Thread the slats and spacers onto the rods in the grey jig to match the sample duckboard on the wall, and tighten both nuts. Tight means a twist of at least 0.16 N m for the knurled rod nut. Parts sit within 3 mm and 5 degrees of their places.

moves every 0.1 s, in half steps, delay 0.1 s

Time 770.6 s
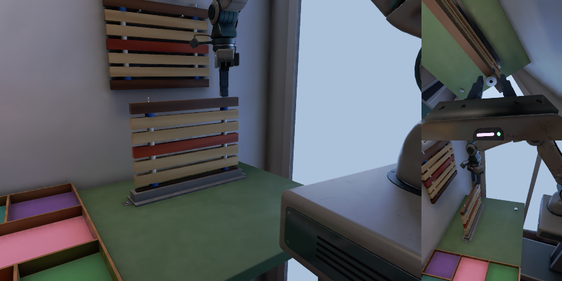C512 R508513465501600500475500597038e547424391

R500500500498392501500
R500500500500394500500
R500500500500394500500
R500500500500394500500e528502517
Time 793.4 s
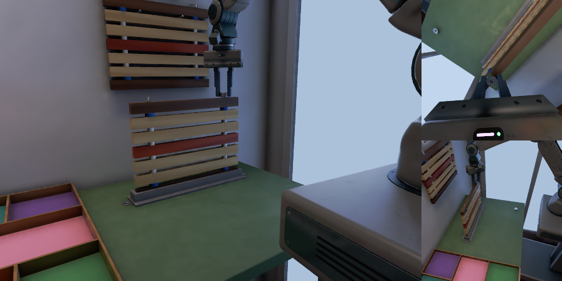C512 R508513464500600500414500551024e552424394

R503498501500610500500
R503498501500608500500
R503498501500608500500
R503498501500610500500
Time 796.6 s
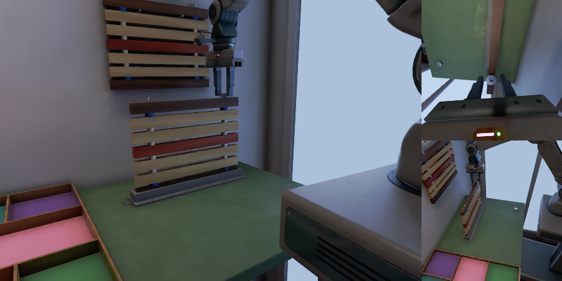C512 R508513465500600500419500558038e551424393

R500500500500444500500
hold
R499500498500498500500
R500500500
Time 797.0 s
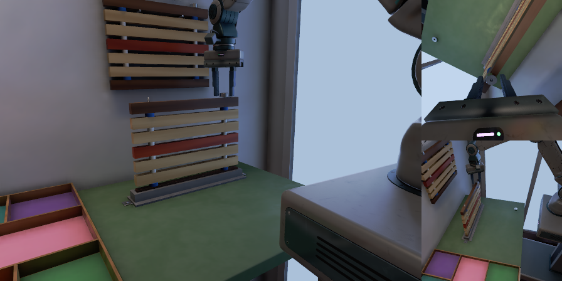C512 R508513464500600500407500536038e552424394

hold
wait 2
R500500500500500500462
hold
hold
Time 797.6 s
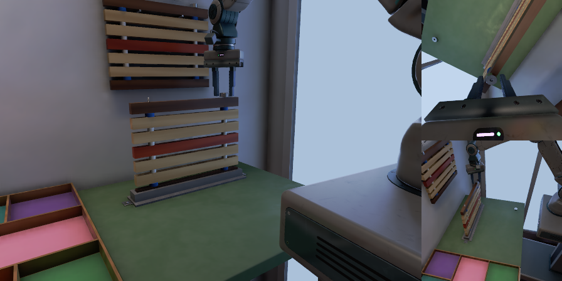C512 R508513465500600500407500536024e552424394

hold
R500500500500514500500
R500500500500538500500
R500500500500540500500
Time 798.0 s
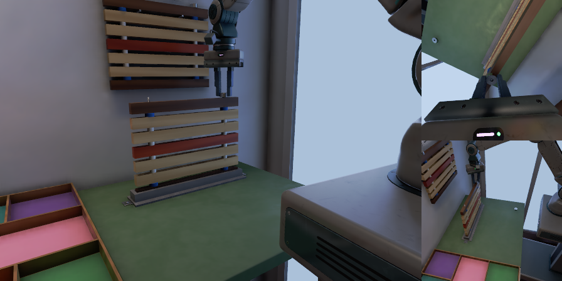C512 R508513465500600500410500544024e551424393

R500500500500522500500
hold
hold
R500500500500524500500
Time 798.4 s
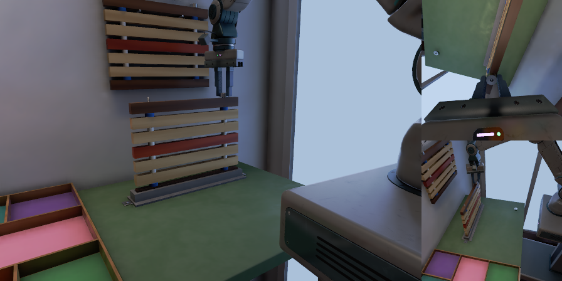C512 R508513465500600500417500556024e551424393

R500500500500546500500
R500500500500534500500e500500500
hold
hold
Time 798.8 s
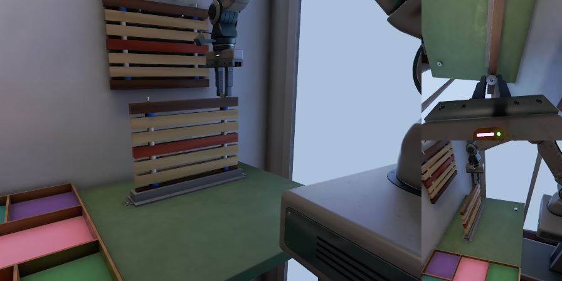C512 R509513465500600500432500573024e550424393

hold
R500500500500526500500
R500500500500546500500
R500500500500534500500
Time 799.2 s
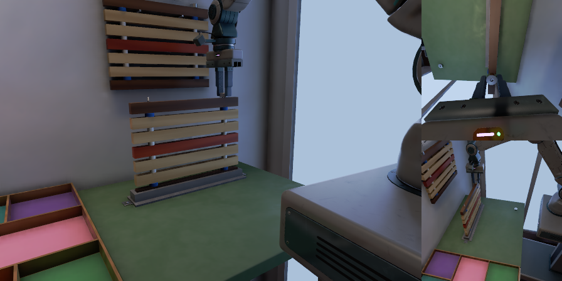C512 R509513465500600500442500581024e549424392

hold
hold
R498500501500526500500
R497500499500548500500
